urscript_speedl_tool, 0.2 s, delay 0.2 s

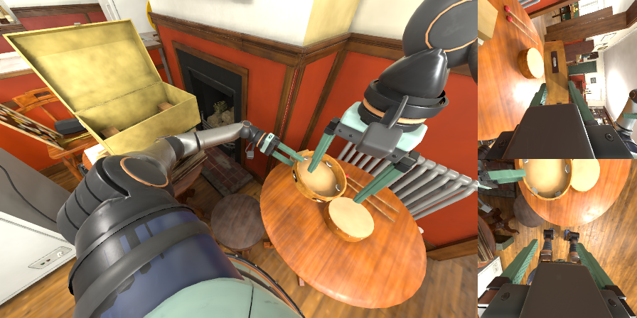R 181 250 170, 0 100 0, 68 0 -74, 80. L 210 438 378, 82 25 -52, 15 -96 -23, 41. Camera 1375, 0 74 67, 100 0 0

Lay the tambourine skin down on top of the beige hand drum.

speedl(in_tool([0.000, 0.000, 0.000, 0.00, 0.00, 0.00]), a=5) # right
rq_move(0) # right
speedl(in_tool([-0.017, -0.081, 0.223, -0.31, 0.19, -0.14]), a=5) # left
rq_move(155) # left
